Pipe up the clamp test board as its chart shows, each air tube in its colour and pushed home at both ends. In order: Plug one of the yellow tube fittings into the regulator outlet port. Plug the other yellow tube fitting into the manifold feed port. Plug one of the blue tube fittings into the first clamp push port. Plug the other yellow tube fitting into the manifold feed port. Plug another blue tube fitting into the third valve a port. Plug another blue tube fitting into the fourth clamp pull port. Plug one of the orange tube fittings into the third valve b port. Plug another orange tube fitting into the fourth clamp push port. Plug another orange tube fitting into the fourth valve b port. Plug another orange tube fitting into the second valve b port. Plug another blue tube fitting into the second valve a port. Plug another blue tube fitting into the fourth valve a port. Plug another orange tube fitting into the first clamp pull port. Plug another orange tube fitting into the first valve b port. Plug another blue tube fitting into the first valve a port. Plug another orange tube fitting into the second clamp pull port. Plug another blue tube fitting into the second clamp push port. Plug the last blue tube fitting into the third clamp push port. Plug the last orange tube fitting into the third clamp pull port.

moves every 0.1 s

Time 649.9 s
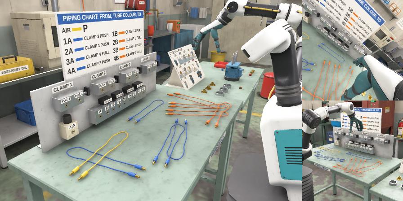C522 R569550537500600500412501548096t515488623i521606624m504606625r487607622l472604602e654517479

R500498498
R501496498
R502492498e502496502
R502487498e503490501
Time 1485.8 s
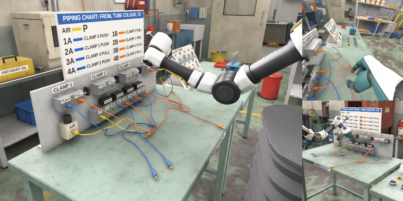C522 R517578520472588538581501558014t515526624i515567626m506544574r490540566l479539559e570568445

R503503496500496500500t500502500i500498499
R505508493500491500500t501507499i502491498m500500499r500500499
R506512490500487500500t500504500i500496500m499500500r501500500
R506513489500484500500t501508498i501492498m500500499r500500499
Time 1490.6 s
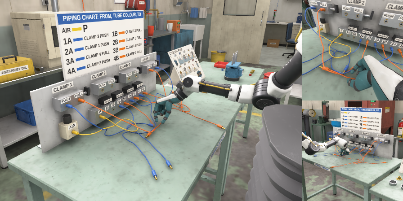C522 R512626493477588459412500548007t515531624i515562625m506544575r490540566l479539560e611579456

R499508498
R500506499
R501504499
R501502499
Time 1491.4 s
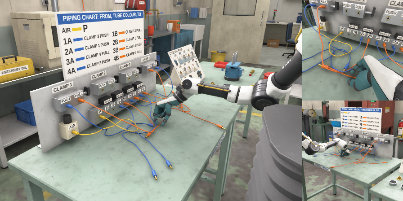C522 R512629494477588459412500548006t516532625i515561625m506544575r490540566l479539560e610579456

R500502498
Rt499506500i500496500
Rt499505500i501496501
Rt499506499i501496500
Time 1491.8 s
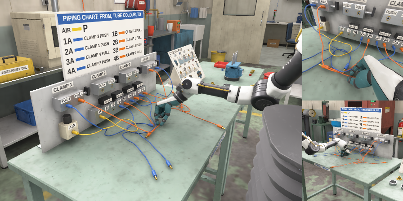C522 R512629494477588459412500548000t517536625i516557626m506544575r490540566l479539560e610579456

Rt499507499i501494500
Rt498504499
Rt498505498i500494498m500500499r500500499l500500499
Rt499511497i502489496m500500497r500500497l500500497
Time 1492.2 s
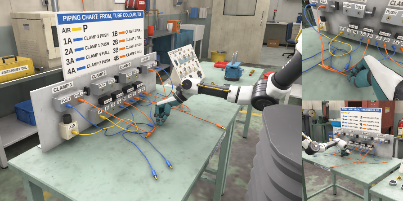C522 R512629494477588459412500548000t517539624i516552626m506544574r490540566l479539559e610579456

Rt499513496i502487495l501500497
Rm500500497r500500497
Rm500500497r500500497l501501497
Rm500500497
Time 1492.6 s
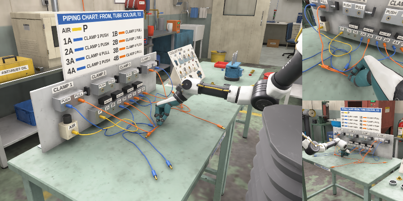C522 R512629493477588459412500548000t517542624i517549625m506544570r490540562l479540556e610579456

Rm500500497r500500497
Rm500500497r500500497l500500498
Rm500500497l500500498
Rm500500497r500501497l500500498
Rm500500497l500501498
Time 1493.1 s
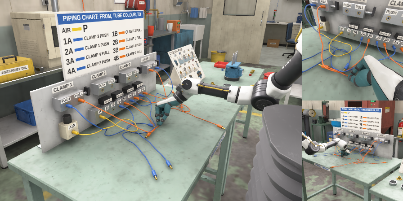C522 R512629493477588459412500548000t517542624i517549625m506544566r490540558l479540553e610579456

hold
Rm500501498r500501499
Rl500501499
R501501500r500501499
R503501503r499501499
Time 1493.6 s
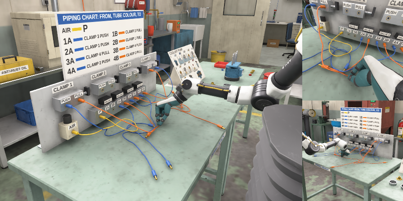C522 R512629494477588459412500548000t517542624i517549625m506545563r490542556l478542551e610579456

R505500507r499501499
R508500510r499501499
R509500512
R509500512r500501500
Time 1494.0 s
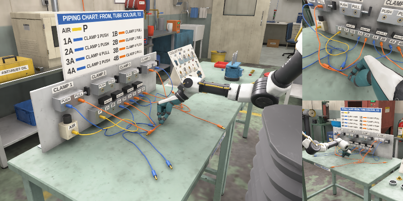C522 R515629498477588459412500548000t517542624i517549625m506545563r489543556l478542551e611578458

R509500513
R510499513
R510499513
R511499513
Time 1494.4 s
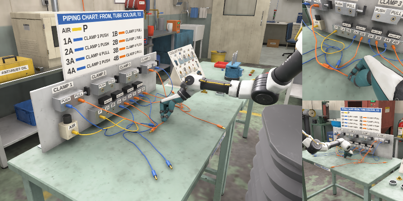C522 R518629504477588459412500548000t517542624i517549625m506545563r490543556l478542551e612575461

R509499511
hold
hold
R500499499
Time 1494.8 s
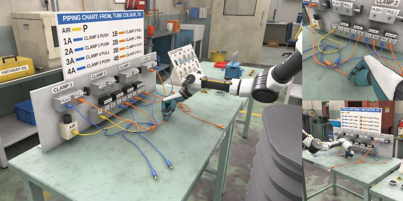C522 R520629506477588459412500548000t517542624i517549625m506545563r490543556l478542551e613574463

hold
hold
R502499502
R504500506500501500500
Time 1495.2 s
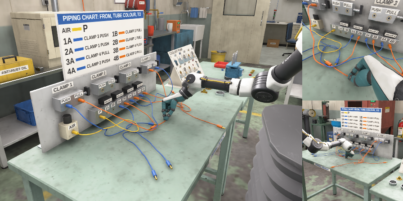C522 R521629507477588459412500548000t517542624i517549625m506545563r490543556l478542551e613573463

R506500509500502500500
R507500510
R507500510500502500500
R507500509
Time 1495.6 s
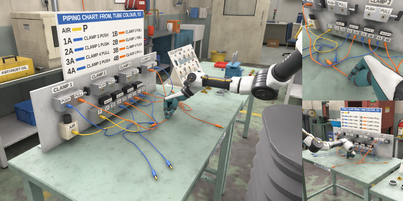C522 R523629511476588459414500551000t517542624i517549625m506545563r490543556l478542551e613572465

R508500509501502500500
R508500509
R508500510500502500500
R507500510
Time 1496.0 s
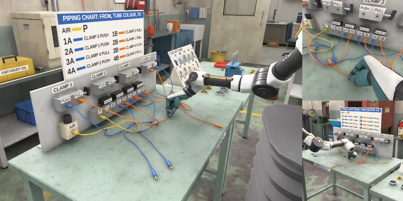C522 R526629515475588460415500553000t517542624i517550625m506545563r490543556l478542551e615570467

R507500510500502499500
R507500510
R505500507
R503500502501501500500
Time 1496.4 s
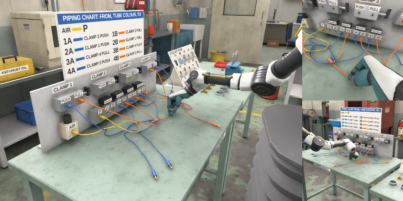C522 R528629519475588460416500554000t517542624i517549625m506545563r490543556l478542551e614569468

hold
hold
hold
hold
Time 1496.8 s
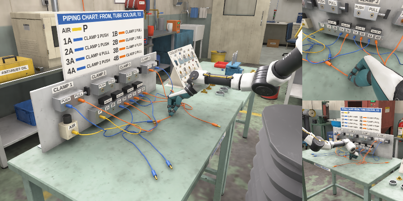C522 R528629519474588461416500554000t517543624i517550625m506545563r490543556l478542551e615569468

hold
R504500502500502500500
R508500506500504500500
R511500509500505500500
R512500509500505500500
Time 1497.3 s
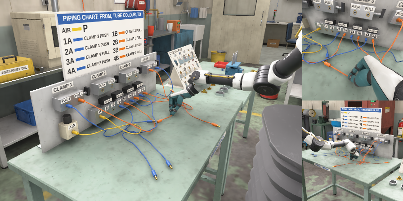C522 R530629522472588462419500558000t517542624i517550625m506545563r490543556l478542551e617568469

R512501509500506499500
R512501509500506499500
R511501509500506500500
R511501508500505500500
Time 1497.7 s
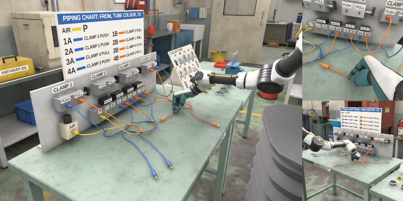C522 R534629526469588464424500564000t517543624i517550625m506545563r490543556l478542551e620567470

hold
R504501501
hold
hold
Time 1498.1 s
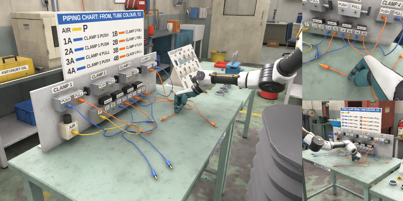C522 R536629528468588464425500566000t517543624i517550625m506545563r490543556l478542551e622567470

hold
R501500498t499509497i502491497
R501499498t498501498i500500499m500499504r500498502l500500502
R501495498t498490500i499511500m500500506r500498506l501497505
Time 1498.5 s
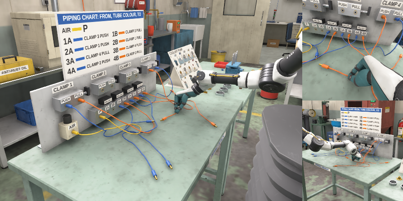C522 R536629528469588464425500566000t517542624i517550625m506545564r490543556l478542551e622566470

R500491497500501500500t498485500i497518501m500498508l500499506
R497483495500505500500i497521501m500499508r500499504l500499504
R494476491500510500500i499510500m500500502r500500502l500500502
R491471485500514500500m500500502r500500502l500500502
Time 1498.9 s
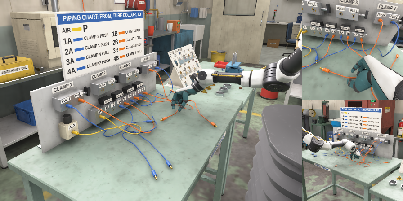C522 R536625527467588466428500570012t515529624i515568626m506543573r490541562l478540557e627566471

R489471481500515500500m500500501r500500502
R491480486500510500500m500500502r500500502
R496492494500504500500r500500502l501500501
Rl501499501
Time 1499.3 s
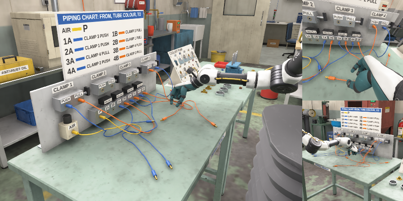C522 R532616521462588472441500581013t515527624i515567626m507543574r490541565l478540558e632567469

hold
hold
R495497494500501500500t500502500i500496499
R489497490500503500500t501507499i501492498m500500498r500500499l500500499
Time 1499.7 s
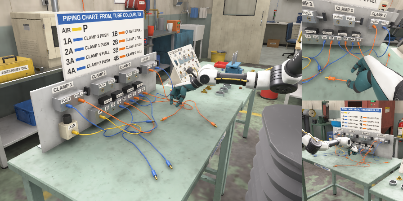C522 R531616521462588472441500581013t515527624i515567625m507543574r490541565l479539559e631568469

R483498486500507500500t500502500i500497500m499500500r500500501l500500501
R480499484500511500500t500505499i500496499m500500499r500500499l500500499
R479499483500513500500t500499500i500502500m500500501r500500501l500500501
R480499484500514500500t500498501i500502501m500500501
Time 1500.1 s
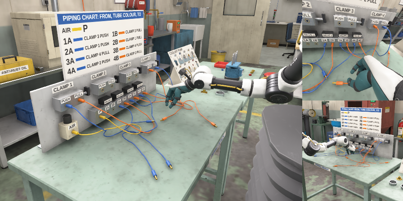C522 R524616516459588477453501588005t515532623i516561624m506543573r490541565l479539559e624576461

R482499485500515500500
R483500486500515500500i499502501
R483500487501515500500t500499500
R483501487501515500500
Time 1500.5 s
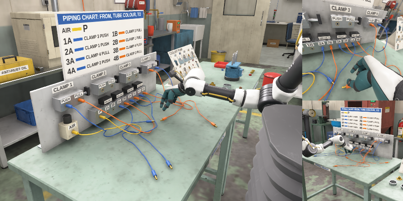C522 R517616511455588485470501595010t515529625i515565626m506543574r490541566l479539560e614583451

R483502486500515500500
R482504485500515500500
R480504484500514500500
R479505483500513500500
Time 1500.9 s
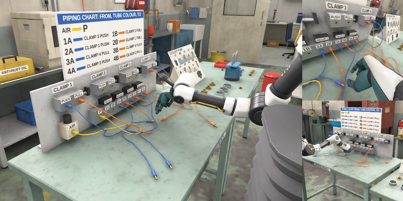C522 R508618505453588496493501600010t515529624i515565626m506543574r490541566l479539560e601587440

R480506485500509500500
R482507487
R486506491
R491506494
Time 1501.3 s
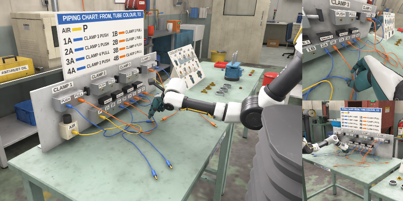C522 R501621500453588500501501600011t515529624i515565626m506543574r490541566l479539560e592586433

R496503496
hold
hold
hold
hold
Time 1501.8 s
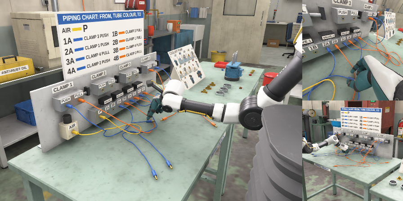C522 R499623500453588500501501600011t515529624i515565626m506543574r490541566l479539560e591586432

R502505499
R502511499
R502512499
R501508499
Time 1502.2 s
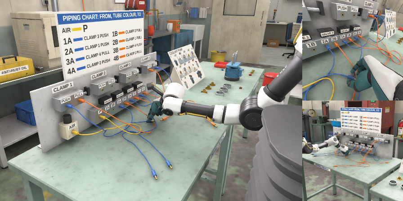C522 R500626500453588500501501600011t515529624i515565626m506543574r490541566l479539560e591586432

R501506499
R501504499
R501502499
R500501498
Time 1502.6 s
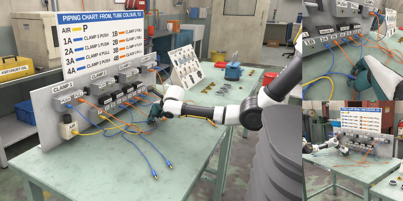C522 R500629500453588500501501600010t515529624i515565626m506543574r490541566l479539560e591586432

hold
hold
hold
Rt500505500i501494500
hold
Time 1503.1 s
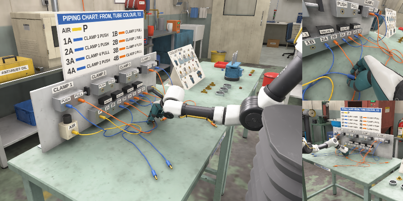C522 R500629500453588500501501600008t516531624i516563626m506543574r490541566l479539560e591586432

Ri501494500
Rt499505500i500493500
Ri500494500
Rt499505500i500493500
